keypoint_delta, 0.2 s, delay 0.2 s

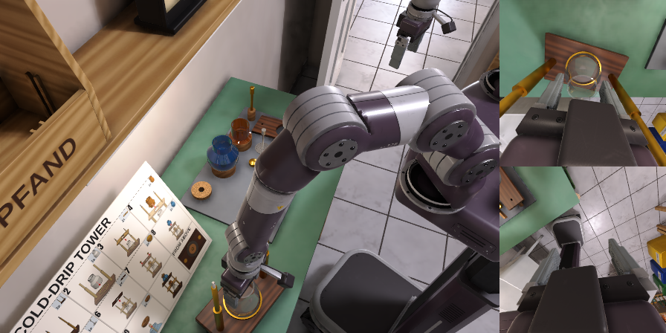R 448 681 937, 0 100 0, 67 0 74, 94. L -5 849 324, -4 100 0, 56 2 83, 70. Base. Camera 959, 1 79 61, 100 -1 0

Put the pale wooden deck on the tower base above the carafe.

R500500500 L488445510519501508479498489 B500500500
